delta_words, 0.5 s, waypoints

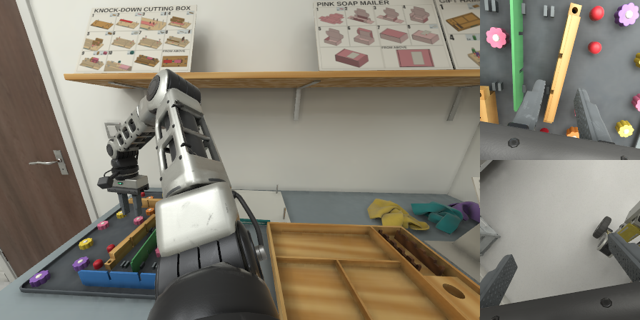R 279 195 -337, -26 88 -39, -84 0 55, 110. L -356 323 451, -1 100 -8, -98 0 19, 36. Base. Head 80 18. Camera 447, 0 31 95, 100 0 0

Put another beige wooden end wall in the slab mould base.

R right 0 L down 87 away 1 E500500
